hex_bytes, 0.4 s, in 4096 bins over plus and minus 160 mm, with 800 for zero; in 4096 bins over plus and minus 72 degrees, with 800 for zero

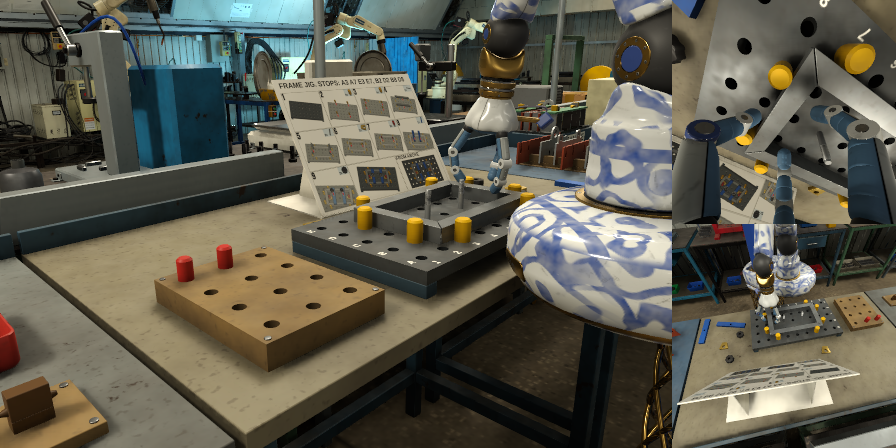R 268 212 967, -7 99 9, -69 2 -72, 62, tips 0 -38 147, 37 21 148, -32 19 146. Base. Camera 298, -1 29 96, 100 2 0

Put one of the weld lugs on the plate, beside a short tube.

7315446D47F18508CE95D8008008007E57F07F8800800800800800800
